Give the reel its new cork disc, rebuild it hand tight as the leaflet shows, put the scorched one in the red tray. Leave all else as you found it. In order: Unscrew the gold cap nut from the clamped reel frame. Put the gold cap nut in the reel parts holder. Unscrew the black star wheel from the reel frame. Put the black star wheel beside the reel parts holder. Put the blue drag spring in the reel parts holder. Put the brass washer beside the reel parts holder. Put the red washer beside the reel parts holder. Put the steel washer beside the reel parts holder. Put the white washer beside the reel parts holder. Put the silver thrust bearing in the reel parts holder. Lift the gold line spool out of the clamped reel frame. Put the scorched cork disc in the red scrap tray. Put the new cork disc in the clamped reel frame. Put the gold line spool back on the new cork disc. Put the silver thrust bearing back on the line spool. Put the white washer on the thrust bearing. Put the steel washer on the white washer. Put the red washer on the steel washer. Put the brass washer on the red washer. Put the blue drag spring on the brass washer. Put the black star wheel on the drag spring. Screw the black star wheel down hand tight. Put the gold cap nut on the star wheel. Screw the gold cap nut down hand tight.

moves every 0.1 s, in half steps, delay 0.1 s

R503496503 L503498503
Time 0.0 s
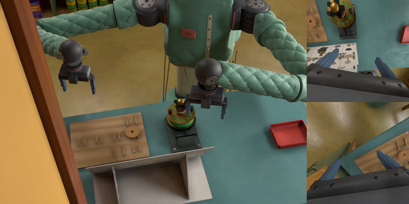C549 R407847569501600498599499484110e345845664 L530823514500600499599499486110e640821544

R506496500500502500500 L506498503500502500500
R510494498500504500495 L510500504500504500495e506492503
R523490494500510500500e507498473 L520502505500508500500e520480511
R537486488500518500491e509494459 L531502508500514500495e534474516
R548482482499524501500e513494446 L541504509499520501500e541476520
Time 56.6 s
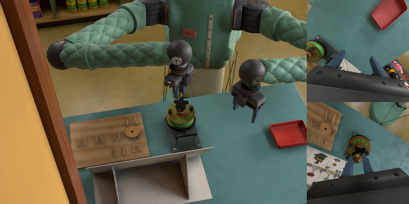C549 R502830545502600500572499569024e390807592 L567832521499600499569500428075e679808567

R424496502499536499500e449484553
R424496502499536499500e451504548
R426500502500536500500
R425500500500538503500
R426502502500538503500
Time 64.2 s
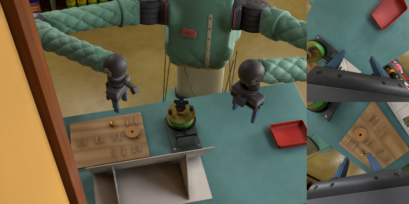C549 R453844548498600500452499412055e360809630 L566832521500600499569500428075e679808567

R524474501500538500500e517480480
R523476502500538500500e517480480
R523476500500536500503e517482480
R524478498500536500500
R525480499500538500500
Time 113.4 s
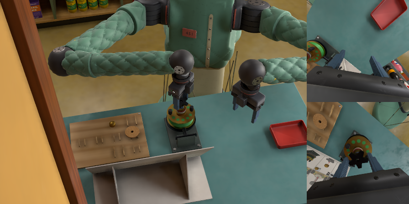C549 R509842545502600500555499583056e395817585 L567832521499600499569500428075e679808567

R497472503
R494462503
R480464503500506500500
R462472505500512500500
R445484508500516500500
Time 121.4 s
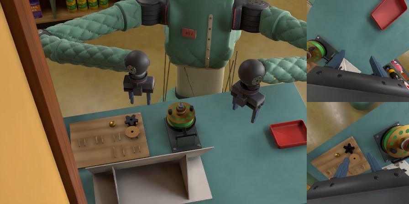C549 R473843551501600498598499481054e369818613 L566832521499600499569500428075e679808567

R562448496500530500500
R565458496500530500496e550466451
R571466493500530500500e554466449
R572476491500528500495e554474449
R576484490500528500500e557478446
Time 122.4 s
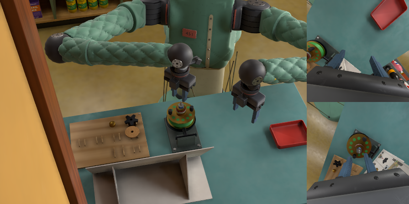C549 R510838546499600499577500436036e394804589 L567832521499600499569500428075e679808567

R497538503
R497520503499500499503
R500508503
R500502503
hold
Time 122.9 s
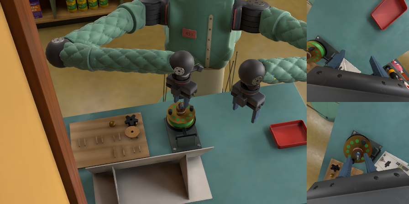C549 R509843546499600498577499436039e394808588 L567832521499600499569500428075e679808567

R497498503500500500495
hold
hold
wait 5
R496498504
hold
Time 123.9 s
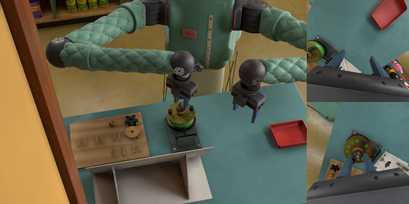C549 R509843546499600498577500436034e394808589 L567832521499600499569500428075e679808567

hold
hold
R499500501
R499502501500500500503
R497506503
R499508504499500499497
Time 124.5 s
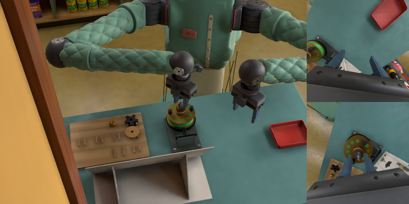C549 R509844546499600498577500436034e393809589 L567832521499600499569500428075e679808567

R499510504
R499510501e501508499
R499508501
R500504503
hold
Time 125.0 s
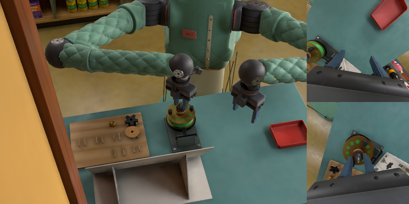C549 R509847546499600498577499436031e393810589 L567832521499600499569500428075e679809567

R499498501
R499496501500500500495
hold
hold
R497498503500500500495
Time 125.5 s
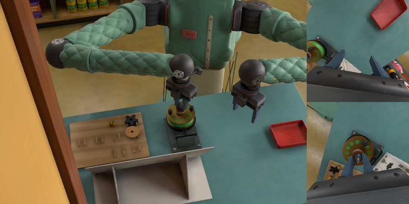C549 R509847546499600498577499436026e393810589 L567832521499600499569500428075e679809567

hold
R499498501500500500495
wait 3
R499498504500500500495
hold
hold
R497496503
R497494503
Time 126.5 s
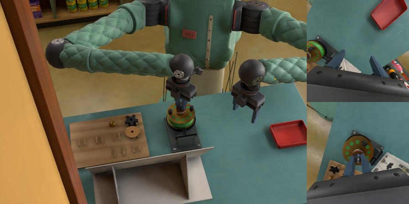C549 R509847546499600498577499436019e393810589 L567832521499600499569500428075e679809567

R497490503
R497486503
R497482503
R499478504
R497474503
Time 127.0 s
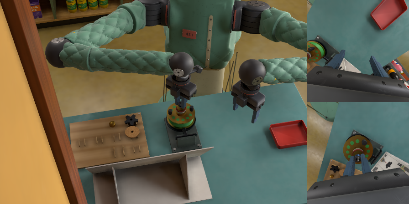C549 R509843546499600498577499436019e393808589 L567832521499600499569500428075e679809567

R497468503
R499464504
R499464504
R490464502
R476466502
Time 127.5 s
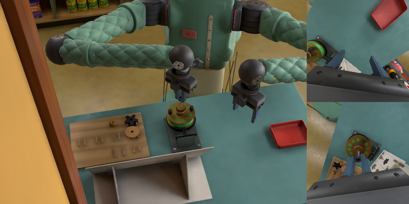C549 R508835546499600498577499436019e394804590 L567832521499600499569500428075e679809567

R453478502e472500523
R436492503e458510532
R428498503e453520535
R425500503e454524536
R428502503e458522538
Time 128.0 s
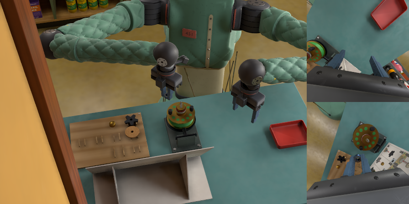C549 R492833546500600498577499436019e382806600 L567831521499600499569500428075e679808567

R429502501e460522539
R429500501e461520538
R429498501
R429498501
R429500501
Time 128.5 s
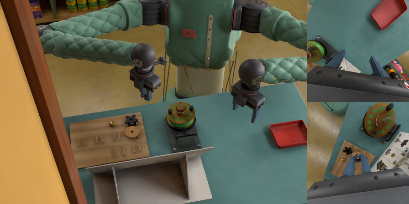C549 R472834546499600498577499436019e371810612 L567832521499600499569500428075e679808567

R431500500
R431502500e471516539
R429502501e473514540
R431500503e472518537
R429498501e475518534
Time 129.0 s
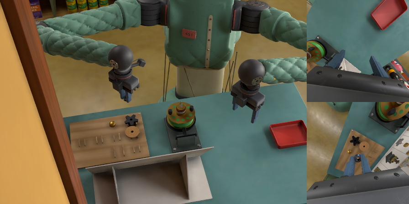C549 R451835546500600498577499436019e362814625 L566831521499600499569500428075e679809567

R429500499e478516534
R429504501e481516534
R431504503
R435512501
R438520501
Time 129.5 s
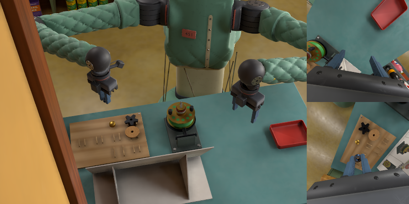C549 R431838546500600498577499436019e355819637 L566831521499600499569500428075e679809567

R451526502
R468530502
R477532500
R486532500
R490532502
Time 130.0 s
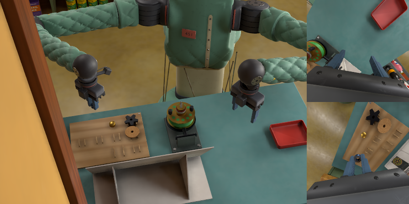C549 R423847546499600498577499436019e352824643 L566831521500600499569500428075e679809567

R493532504e497510503
R497534503e499508501
R501532501
R504532501
R504528501
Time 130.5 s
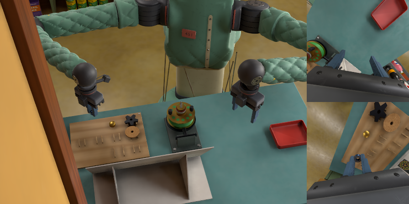C549 R422856546499600498577499436019e350827646 L566831521500600499569500428075e678809567

R503532503
R501532501
R501532501
R501532501
R503530503
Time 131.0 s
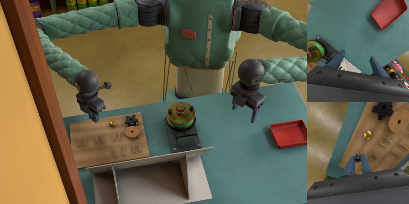C549 R422866546499600498577499436019e350830647 L566831521500600499569500428075e679809567

R503526503
R503520503
R503518500
R503514500
R503508503
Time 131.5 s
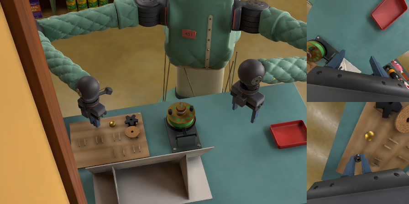C549 R422873546499600498577499436019e350833647 L566831521500600499569500428075e679809567

R502504504
R500502503
R501504501
R504506501
R504506501
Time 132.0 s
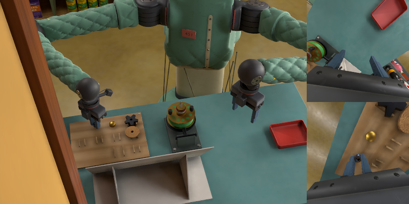C549 R422875546499600498577499436019e349833647 L566831521500600499569500428075e679809567

R501506501e503498491
R501504501
R503500503
hold
hold
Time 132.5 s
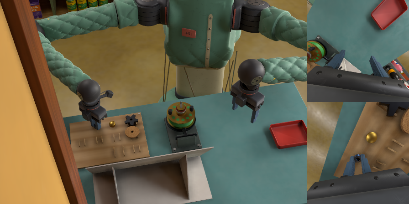C549 R422876546499600498577499436019e349833648 L566831521500600499569500428075e679808567

hold
hold
hold
R506496500
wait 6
R503496500
hold
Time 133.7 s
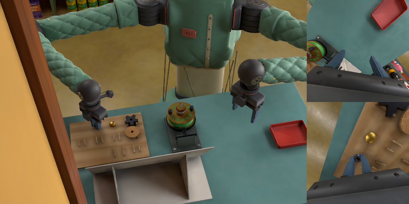C549 R423876546499600498577499436019e350833647 L566831521500600499569500428075e679808567

hold
hold
R501498501
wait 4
R501498501
R501500501
R501500501
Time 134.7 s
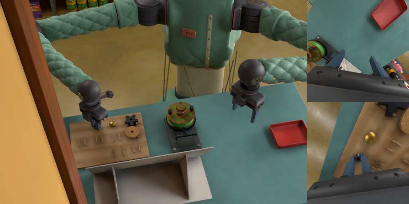C549 R423877546499600498577499436019e350833647 L566831521500600499569500428075e679808567

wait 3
R501500501500500500515
hold
hold
R501498501
hold
hold
R503492503
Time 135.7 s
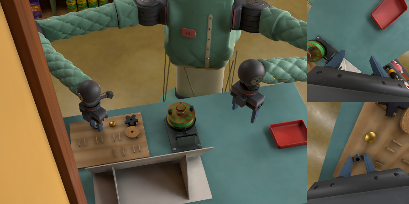C549 R423877546499600498577499436034e350833647 L566831521500600499569500428075e679808567

R503486503
R501476501
R503466500
R503456500
R503448503
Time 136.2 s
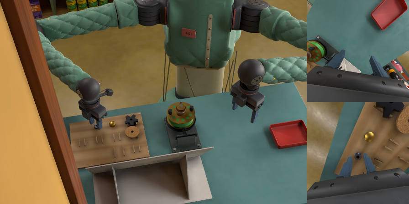C549 R423871546500600498577499436034e350831646 L566831521500600499569500428075e679808567

R507442501
R513438501500500500504
R531442502e513478469
R548446502500498500503e519474457
R561454503e522478451
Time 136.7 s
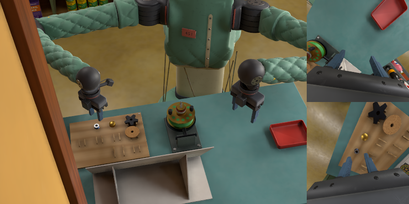C549 R428857546500600498577499436038e352826641 L566832521500600499569500428075e679808567

R567458503
R569462503
R572460503
R571462504500502500505
R571462504500500500504e533476446
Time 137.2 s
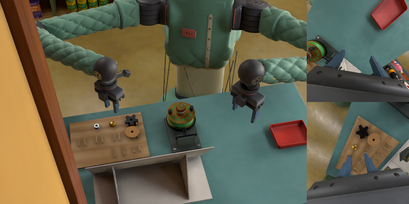C549 R446846546499600498577499437037e358820629 L566832521500600499569500428075e679808567

R571462504500500500500e536474446
R571464504e537478447
R575466503e541480443
R576468501e543478441
R576474501
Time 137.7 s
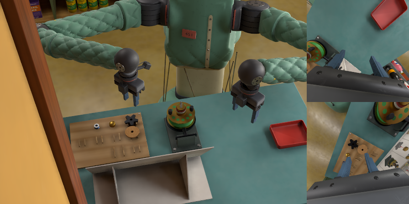C549 R466837546499600498577499436041e368812615 L566832521500600499569500428075e679809567

R576480501500500500504
R575486503
R579490504e548486447
R581494505499500499497e550486448
R578496505e551490449
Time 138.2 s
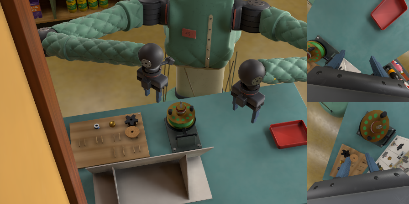C549 R487833546499600498577500436045e381807601 L567832521499600499569500428075e679808567

R578496505e555492448
R575500503500500500507e556494451
R565512501
R551526502
R527540504
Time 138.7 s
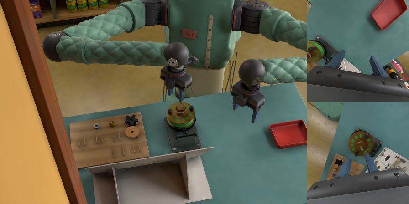C549 R507835546499600498577500436042e394804590 L567832521499600499569500428075e679809567

R506546503
R496542502
R497530503
R500518503
R501508501
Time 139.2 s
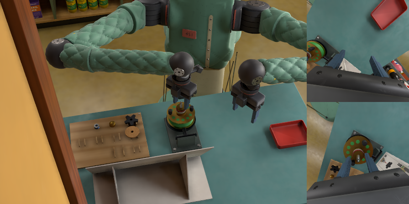C549 R509846546499600498577499436042e393810588 L567832521499600499569500428075e679809567

hold
R499500501
hold
hold
hold
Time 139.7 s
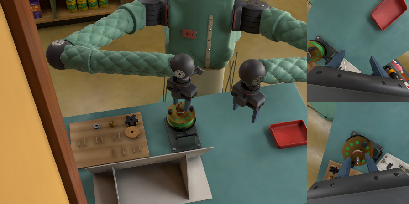C549 R510847546499600498577499436042e393810588 L567832521499600499569500428075e679809567

hold
hold
R496498502
R494498503
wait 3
R499500501
R499502501
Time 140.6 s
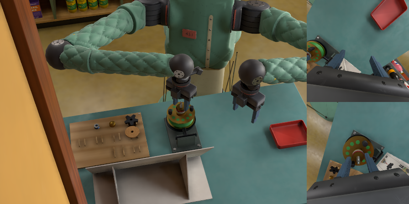C549 R509847546499600498577499436042e393811588 L567832521499600499569500428075e679809567

R499504501e500504497
R497502503
R497500503
R499500501
R499498501500500500495
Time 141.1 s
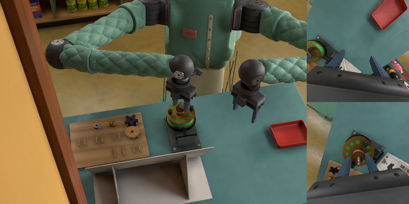C549 R509849546499600498577499436042e393810589 L567832521499600499569500428075e679808567

R499498501
hold
R500498503500500500495
hold
R497498503500500500495
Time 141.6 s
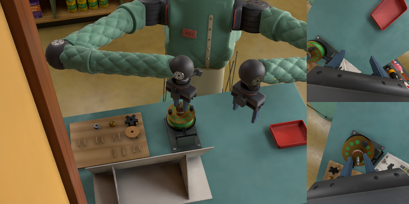C549 R509849546499600498577500436032e393810588 L567832521499600499569500428075e679808567

R497498503
hold
hold
R499498501500500500495
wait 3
R500494503
R500492503
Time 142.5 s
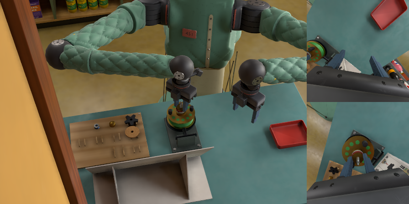C549 R509849546499600498577500436031e393810588 L567832521499600499569500428075e679808567

R499486501
R499482501
R499476504
R499470504
R497462503
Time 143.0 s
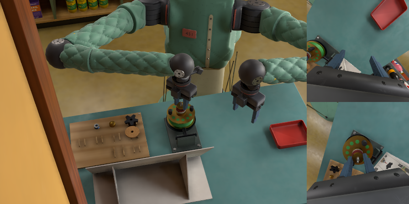C549 R509845546499600498577500436031e394808589 L567832521499600499569500428075e679808567

R496458502
R490454502499498499500
R483456500500496500500
R457472495500490500500e479502519
R433488489500484500500e461516529
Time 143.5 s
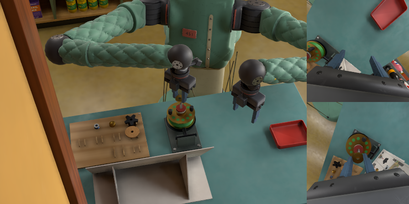C549 R506834546499600498579500438031e391805592 L567832521499600499569500428075e679809567

R422500486500480500500e454526533
R422504486500480500500e457528531
R423506487500482500500e458530532
R422504489500482500500e460524536
R421506488500480500500e461502543
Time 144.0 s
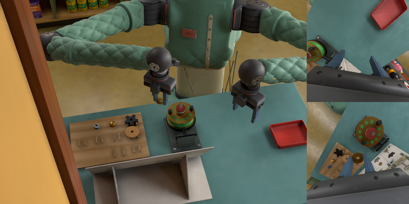C549 R485835541500600498588499453031e378810603 L567832521499600499569500428075e679809567

R422500486500480500500e466492545
R422498486499482501500e468504539
R425502486499482501500e472520529
R423500485500482500500e474522527
R423502487500482500500e477522527
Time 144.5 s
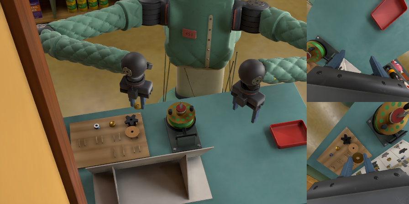C549 R464836537500600498596499471031e368811615 L567831521499600499569500428075e679808567

R425502489500480500500e478522526
R426502487499480501500e479520524
R423504487499482501500e481518523
R428504489500482500500e485518522
R423502487500482500500e485516522
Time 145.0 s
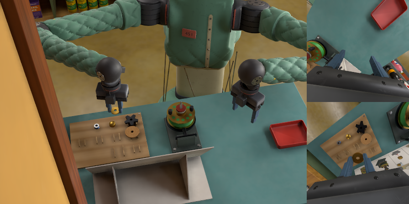C549 R440838532501600498600499490031e361816625 L566831521499600499569500428075e679808567

R422504486499482501500
R423504487499480501500
R425510489500480500500
R429518487500482500500
R437528487500484503500
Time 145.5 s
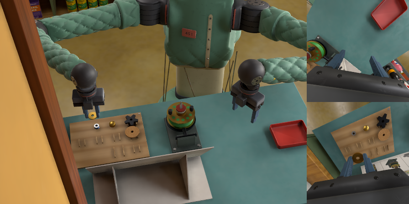C549 R419841528502600498600498509031e357821632 L566831521500600499569500428075e679808567

R452534490500488503500
R467538494500492500500e496516504
R480538498499494501500e497514503
R487538499499496501500e499516499
R494540500e500518497
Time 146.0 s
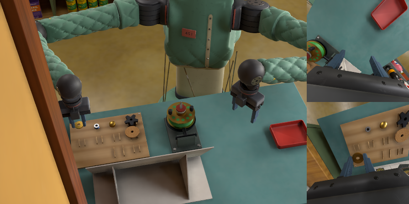C549 R410852526501600498599499516031e354825636 L566832521500600499569500428075e679808567

R500540503
R503542503
R503540500
R503538500
R503538500
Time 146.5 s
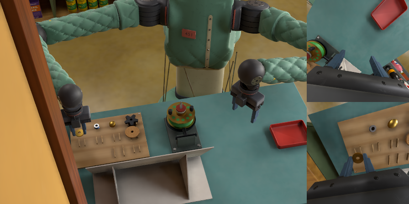C549 R409865526501600498599499517031e354829637 L566831521500600499569500428075e679809567

R501532501
R501524501
R501518501
R503512503
R503506503
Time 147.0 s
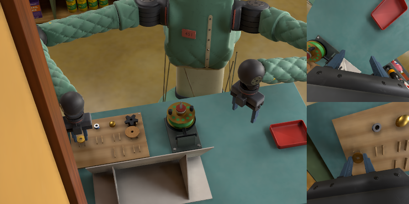C549 R409872526501600498599499517031e353832638 L566831521500600499569500428075e679809567

R503502503
R503504503
R501506501
R501506501
R503504503
